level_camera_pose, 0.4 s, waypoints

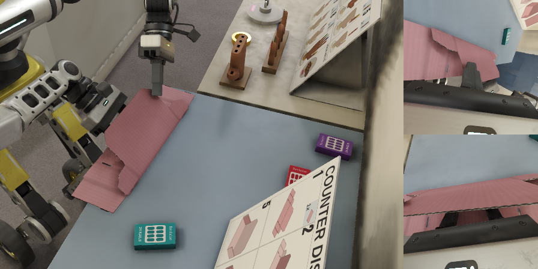R -130 736 676, 74 63 -25, -32 0 -95, 50. L -87 673 768, -1 70 -71, -25 -69 -68, 0. Base. Camera 753, 2 73 68, 100 -3 0
R467684419574563475468500405050 L478668442499570429475431432000 B500500500

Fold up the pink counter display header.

R467686419572565476468500405050 L478669442499570429475431432000
